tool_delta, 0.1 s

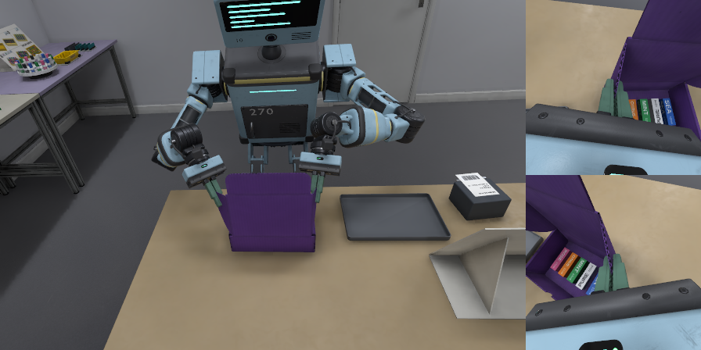R -159 607 699, 43 66 -61, -81 -1 -58, 2. L 105 605 693, -22 67 -71, -96 0 29, 2. Base. Camera 782, -4 60 80, 100 6 0

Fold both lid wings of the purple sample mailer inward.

R499492500486502511498 L498504499506503495498 B500500500
